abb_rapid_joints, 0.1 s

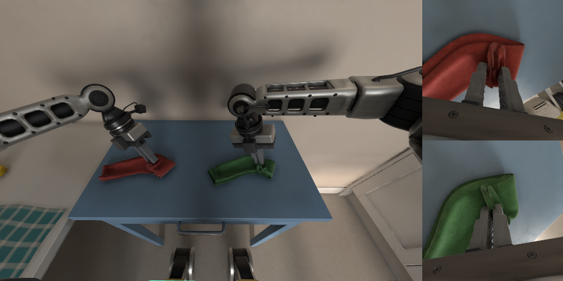R joints 89 27 -101 103 -90 103 -81, 377 -148 180, -16 -38 -91, -36 -84 41, 4. L joints 67 59 -74 108 101 -82 18, 380 193 180, -19 -37 -91, -42 -81 41, 18. Torso joints 364. Base. Head 0 48. Camera 119 1 555, 67 0 -74, 1 -100 0
T_ROB_R: MoveAbsJ [88.8,27.0,-101.1,102.8,-89.7,102.7,-80.6], vmax, fine, tool0;
T_ROB_R: g_MoveTo 3.7;
T_ROB_L: MoveAbsJ [66.8,58.8,-73.7,107.6,100.7,-81.9,18.3], vmax, fine, tool0;
T_ROB_L: g_MoveTo 17.7;
Set_torso [364.1];
Set_base [0.0,0.0,0.0];
Set_head [0.3,47.9];

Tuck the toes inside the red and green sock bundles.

T_ROB_R: MoveAbsJ [90.1,26.8,-102.6,103.0,-89.0,102.2,-80.8], vmax, fine, tool0;
T_ROB_R: g_MoveTo 25.7;
T_ROB_L: MoveAbsJ [66.7,58.8,-73.5,107.4,101.4,-82.0,18.1], vmax, fine, tool0;
T_ROB_L: g_MoveTo 25.8;
Set_head [0.4,47.9];
